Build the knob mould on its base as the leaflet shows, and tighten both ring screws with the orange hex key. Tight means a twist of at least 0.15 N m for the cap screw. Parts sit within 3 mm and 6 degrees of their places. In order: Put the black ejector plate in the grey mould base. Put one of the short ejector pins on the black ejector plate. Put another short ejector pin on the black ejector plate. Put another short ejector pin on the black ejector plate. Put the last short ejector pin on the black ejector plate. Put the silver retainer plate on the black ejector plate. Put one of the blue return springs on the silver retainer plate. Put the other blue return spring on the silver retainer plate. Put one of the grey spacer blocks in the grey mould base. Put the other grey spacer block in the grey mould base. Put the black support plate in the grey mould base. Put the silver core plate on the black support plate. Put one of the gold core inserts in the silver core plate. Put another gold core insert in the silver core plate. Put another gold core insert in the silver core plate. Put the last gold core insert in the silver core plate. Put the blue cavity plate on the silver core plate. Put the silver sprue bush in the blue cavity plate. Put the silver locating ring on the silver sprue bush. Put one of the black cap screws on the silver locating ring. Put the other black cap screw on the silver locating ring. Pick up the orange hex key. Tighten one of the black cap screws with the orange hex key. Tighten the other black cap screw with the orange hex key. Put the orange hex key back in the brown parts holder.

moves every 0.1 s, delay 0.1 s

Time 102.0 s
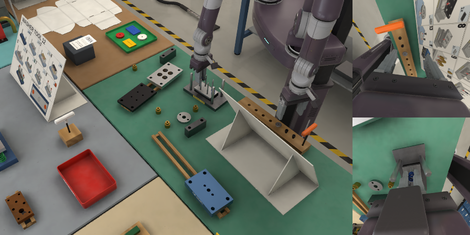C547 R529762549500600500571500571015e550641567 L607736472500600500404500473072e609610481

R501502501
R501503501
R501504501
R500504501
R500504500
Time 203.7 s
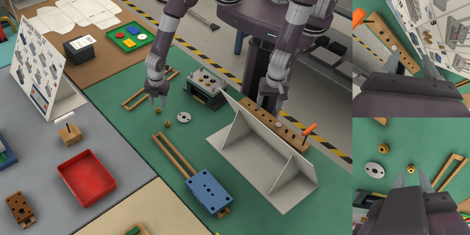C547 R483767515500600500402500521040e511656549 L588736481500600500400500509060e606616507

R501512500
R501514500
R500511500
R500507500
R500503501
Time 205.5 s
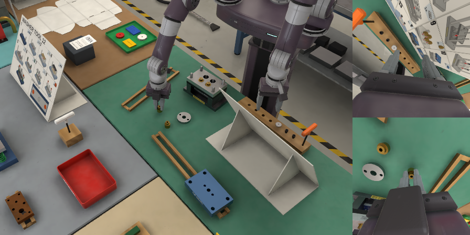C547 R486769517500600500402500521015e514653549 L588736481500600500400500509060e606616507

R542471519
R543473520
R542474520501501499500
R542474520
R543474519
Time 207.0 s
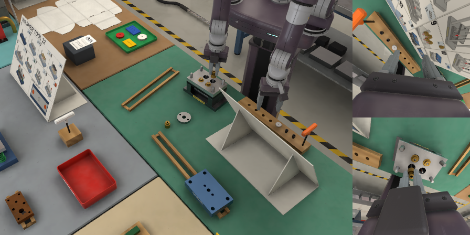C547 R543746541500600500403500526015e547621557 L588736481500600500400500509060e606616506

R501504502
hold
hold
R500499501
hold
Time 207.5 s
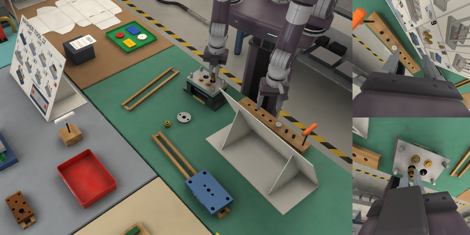C547 R543747541500600500403500526015e547622556 L588736481500600500400500509060e606616507

hold
hold
R499500502
R498501502
R499501501
R500501501
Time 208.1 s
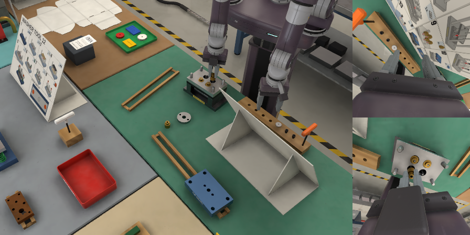C547 R542748541500600500403500526015e546622556 L588736481500600500400500509060e606616507

R500502501
R500502501
hold
hold
R500502501
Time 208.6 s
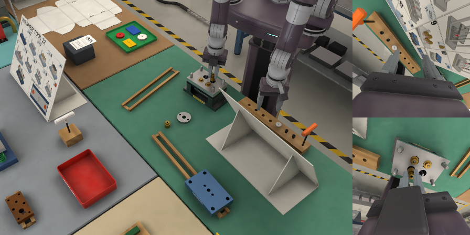C547 R542748541500600500403500526015e546623555 L588736481500600500400500509060e606616506

hold
R500502502
hold
R500500502
R500498502
hold
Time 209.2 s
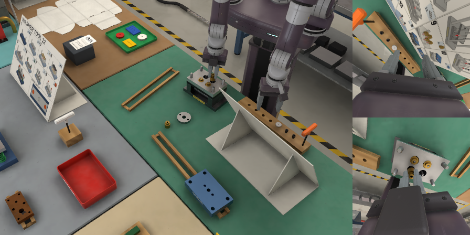C547 R542748541500600500403500526015e546623556 L588736481500600500400500509060e606616506

hold
hold
R502499501
R502499501500499500500
R501500501
R501501501
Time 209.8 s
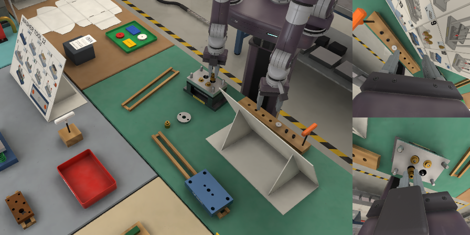C547 R542748541500600500403500525015e546623556 L588736481500600500400500509060e606616507

R500502501
R500502501
R500501501
hold
hold
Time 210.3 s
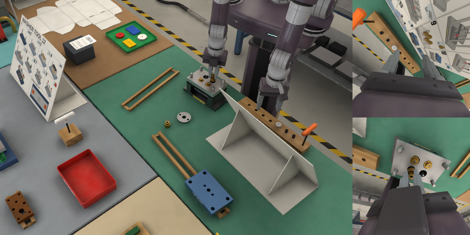C547 R542749541500600500403500525015e546624555 L588736481500600500400500509060e606616507

R501502500500501500500
R501504499
R501504500
R500502500
R500501501
R501502501
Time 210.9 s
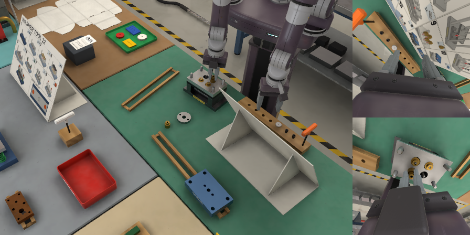C547 R543751541500600500403500526015e546625554 L588736481500600500400500509060e606616506

hold
hold
R500501501
R499500501
hold
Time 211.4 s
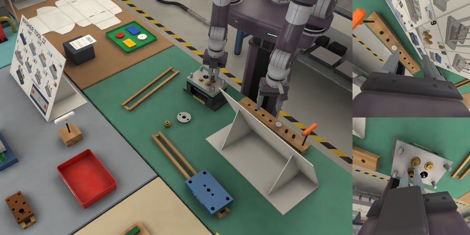C547 R543751541500600500403500526015e546625554 L588736481500600500400500509060e606616506

hold
R500500500
hold
R501500500
R501500501
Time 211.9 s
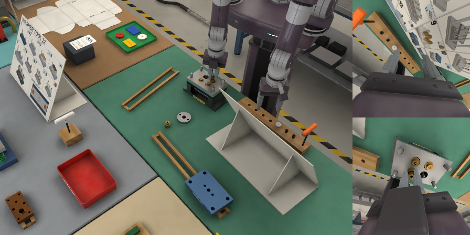C547 R543751541500600501403500526015e546625554 L588736481500600500400500509060e606616506

hold
R502500502
R501500503
hold
hold
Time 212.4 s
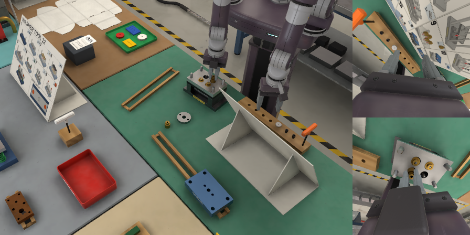C547 R543751541500600500403500526015e546625554 L588736481500600500400500509060e606616506

R500500502
R499500502
R499500501
R500500500
R501500500
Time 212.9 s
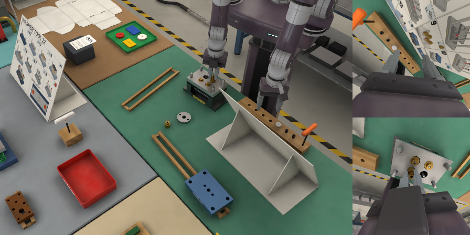C547 R543751541500600500403500526015e546625554 L588736481500600500400500509060e606616507

R501500500
hold
hold
hold
hold
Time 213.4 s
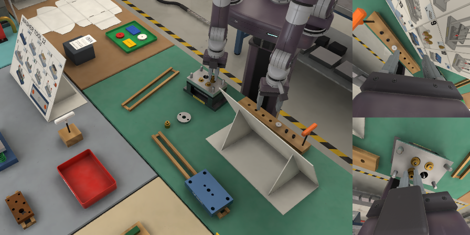C547 R543752541500600500403500526014e546626554 L588736481500600500400500509060e606616507

hold
R500500500
hold
R500500500
R500502501
R500504501
R500505501e500506502 Le500500499
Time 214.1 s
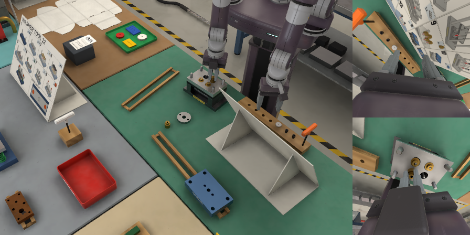C547 R543752541500600500403500526014e546626553 L588736481500600500400500509060e606616507

R500505501e501506504 Le500500498
R500504502e501505503 Le499500498
R501503502e499504501
R501502501e500504500 Le500500499
R500502500
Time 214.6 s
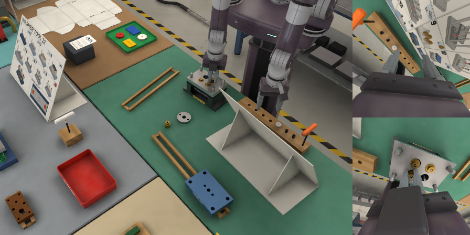C547 R543755541500600500403500526014e546629554 L588736481500600500400500509060e606616506

R500499501
hold
hold
hold
hold
hold
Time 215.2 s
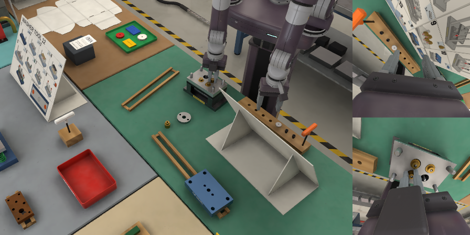C547 R542755541500600500403500526014e546629554 L588736481500600500400500509060e605616506

R501499501500500500515
hold
hold
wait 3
R500488501
R498477499500501500504
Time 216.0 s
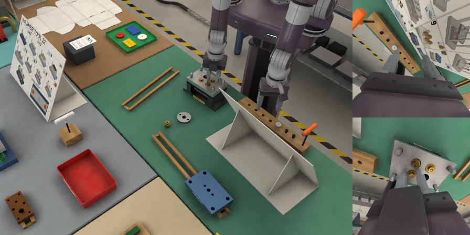C547 R543755541500600500403500526029e546628555 L588736481500600500400500509060e605616506

R488471491500505500500
R477472481500509500500
R469487473500513500500
R464505469500515500500
R463515468500515500500
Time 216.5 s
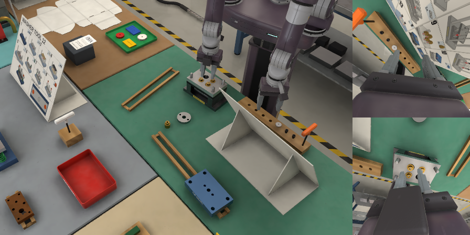C547 R534744533500600500407500538033e542622558 L588736481500600500400500509060e605616506

R464517468500516501505
R465517469500516501500
R465516469499515501500
R465516468499515501500
R464516468499516501500
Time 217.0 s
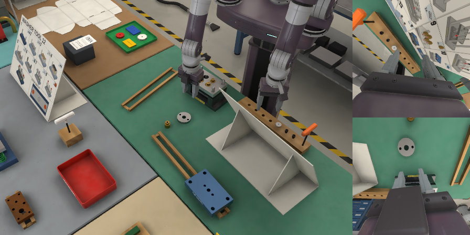C547 R515753515501600501422500562038e531636549 L588736481500600500400500509060e605616506

R464516468499516501500
R464515470499515501505
R471514476499512501500
R478514483499509501500
R488512490499505501497
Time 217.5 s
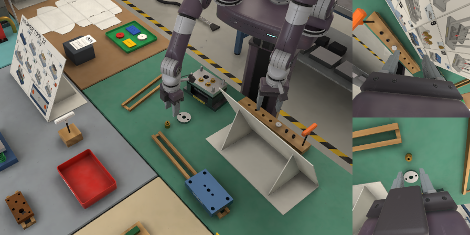C547 R497761499501600501441500581043e522655542 L588736481500600500400500509060e606616506

R495509496499502501500
R498506499499501501500
R500504500
hold
hold
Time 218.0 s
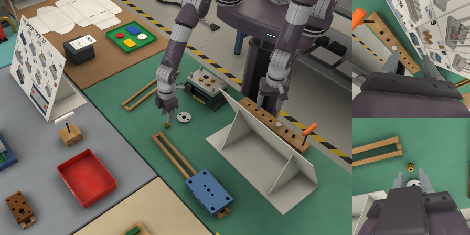C547 R493766496500600500446500584040e520663541 L588736481500600500400500509060e606616506

hold
R501509500
R501517499
R501517500
R500511500
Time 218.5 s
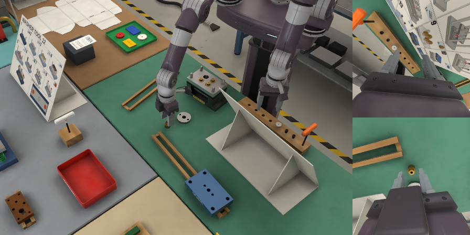C547 R493771495500600500446500584040e520667540 L588736481500600500400500509060e606616506

R500507500
R500504501
hold
hold
R501499501500500500460
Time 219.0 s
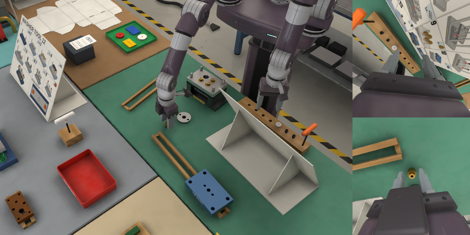C547 R493774495500600500446500584040e520671540 L588736481500600500400500509060e606616506

hold
hold
hold
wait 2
R505491506
R511483512
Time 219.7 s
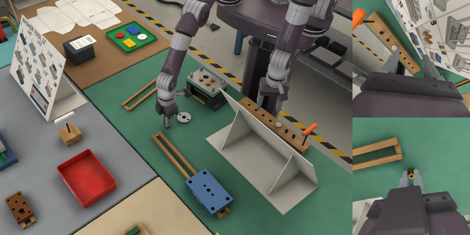C547 R493774495500600500446500584015e520671540 L588736481500600500400500509060e606616506

R519476523500501500500
R526474533
R530473537
R531474538501501499500
R531475540
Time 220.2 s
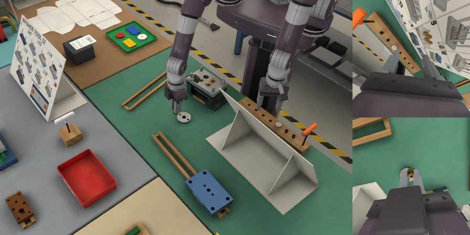C547 R504763508499600499446501584015e524649545 L588736481500600500400500509060e606616506

R530474540501501499500
R530473539
R530473538501501499500
R530472537
R530472537501501500500
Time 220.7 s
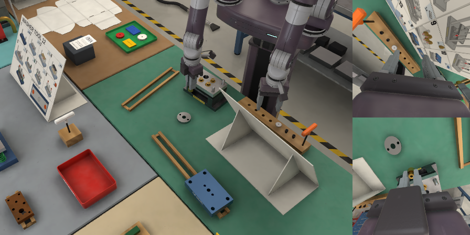C547 R521748530500600499448501586015e535625558 L588736481500600500400500509060e605616506

R531476537
R531483535501501499500
R523501526501501499500
R514517517
R506520508
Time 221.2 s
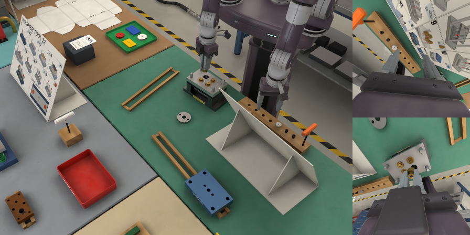C547 R535742547500600500450500586015e542618564 L589736481500600500400500509060e605616506

R502514504
R501507502
R501502502
R500500502
hold
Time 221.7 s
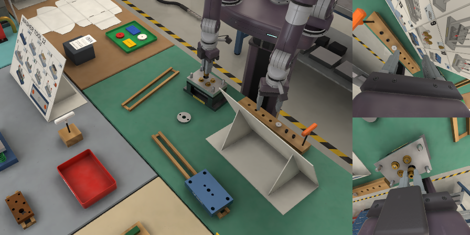C547 R536747548500600500450500586015e541622562 L588736481500600500400500509060e605616506

hold
hold
hold
hold
R501500501
R501502501
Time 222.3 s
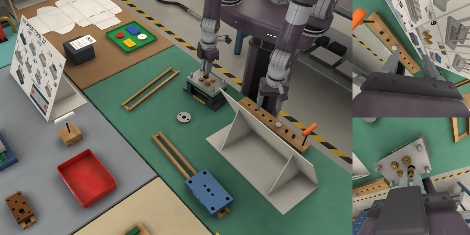C547 R535748548500600500450500586015e541622562 L588736481500600500400500509060e605616506

R500502501
R500502501
R500502501
R501501502
R501500502
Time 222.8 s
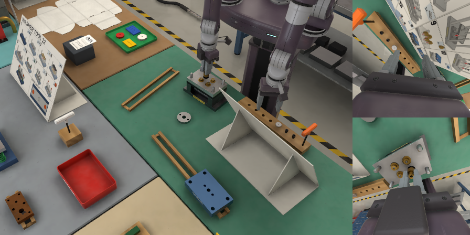C547 R535749548500600500450500586015e541623561 L588736481500600500400500509060e605616506

hold
hold
R500501501
R500502501
R500502501
R500502501
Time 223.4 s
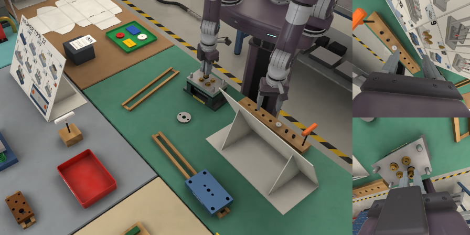C547 R535750549500600500450500586015e540624561 L588736481500600500400500509060e605616506

R501502501
R501502501
hold
R500500501
hold
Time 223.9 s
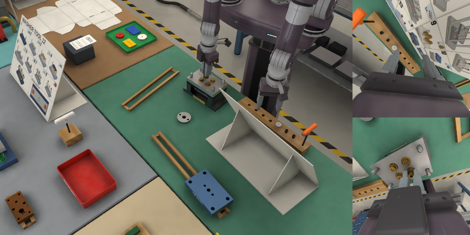C547 R535751549500600500450500586015e540625560 L588736481500600500400500509060e605616506

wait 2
R501500501
hold
R501501500
R500501500
R500503501
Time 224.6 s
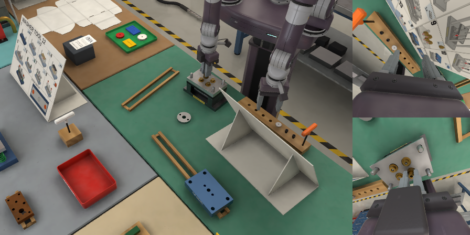C547 R535752548500600500450500586015e540626560 L588736481500600500400500509060e605616506

R501504502
R501504501
R501504501
R500504501
R500503501
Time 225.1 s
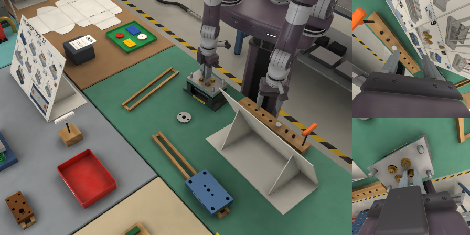C547 R536755549500600500450500586015e539628558 L588736481500600500400500509060e605616506

R500502501
R500502501
hold
R500499501
hold
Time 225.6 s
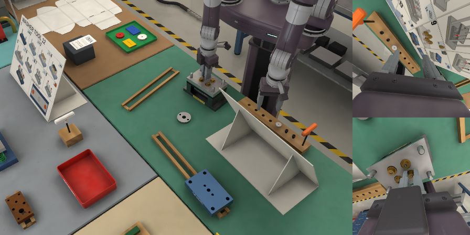C547 R535756549500600500450500586015e539629558 L588736481500600500400500509060e605616506

hold
hold
hold
hold
R501499501500500500515
R501500501500500500514
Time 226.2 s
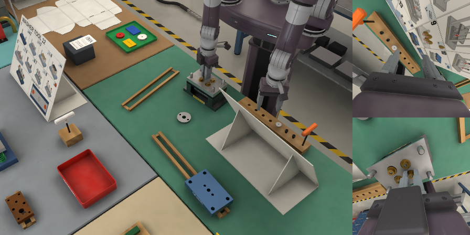C547 R535756549500600500450500586019e539629558 L588736481500600500400500509060e605616506

hold
R500499501
hold
hold
R500489500500499500500 L500496501
R498478497500495500500 L500493501
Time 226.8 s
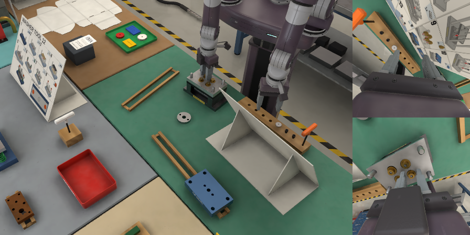C547 R535755549500600500450500586029e539629558 L588736481500600500400500509060e605616506

R492478489500484500500e501484511 L501491502500499500500
R486484480500474500500e497493505 L501489503500498500503
R483493474500470500500e495501497 L500486505500495500500
R483501473500469500500 L500485507500492500495
R483505474500468500500 L500486510500490500500
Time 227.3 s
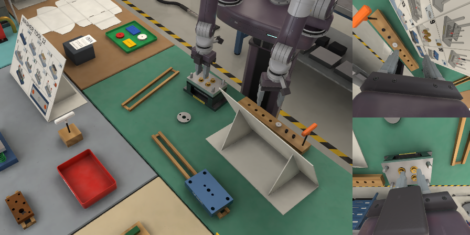C547 R528748537500600500417500555029e538625559 L588729482500600500400500502057e608611511

R482505474500468500500 L499486513500488500497
R483505474500468501500 L499486515501487500500
R483505474499469501505 L499485514501488500500
R483505475499469500500 L500485513500488500500
R483504475499469500503 L500485512500488500496
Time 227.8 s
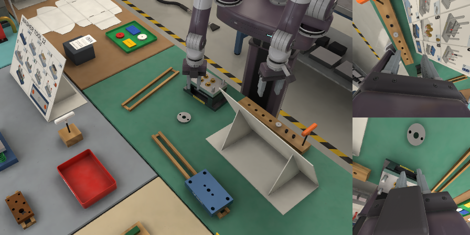C547 R520751524501600500400501504034e534631554 L588723489500600500402499481054e610606517

R483504475499468501500 L500485512500487500500
R484504474499468501500 L501485512501487500500
R485504474500469501500 L502486512501488500500
R485503474499469501505 L501486512501488500497
R485504474499468500500 L501487513501488500500
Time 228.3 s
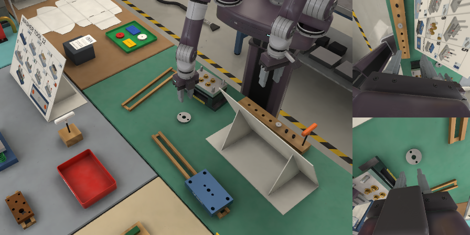C547 R511753509500600501415501447032e530639547 L588715495499600499409499458047e613601525

R483504474499468500503 L501487512500489500500
R482505475499469500500 L501488510500491500500
R483505476499469501500 L501490510500492500500
R484505477499469501500 L500492508501493500500
R486505479499472501504 L501493507501494499503
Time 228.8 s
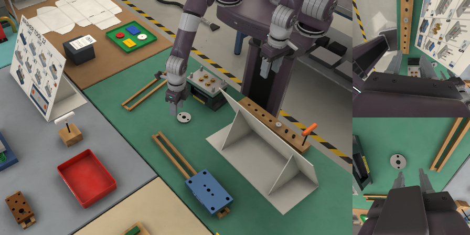C547 R502756495500600501460501408040e526651542 L588709500499600499419499442047e617597531

R490503484499479500500 L500494505500495499500
R494501489499485500500 L500496503500497500494
R497500495 L500498502
R500500499499498501500
hold
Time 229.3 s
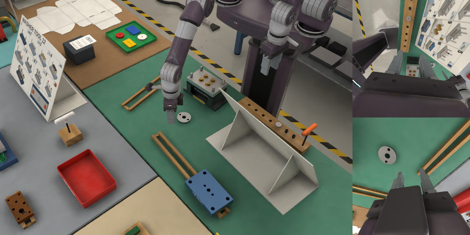C547 R498758489501600500488500401044e524660539 L588707501500600500422500437044e618596533

L501499501
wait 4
L500499502
hold
hold
R500499501 L500499501
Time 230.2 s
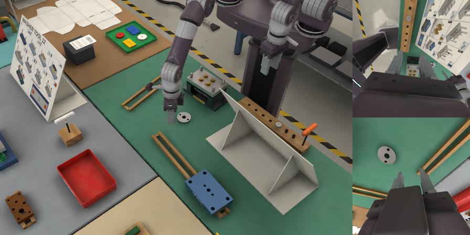C547 R498758488500600500488500401044e524660539 L587707502500600500422500437044e618595534

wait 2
B504505500
B512513500
B520521499
R502500496501500500500 B527529499
B534537500
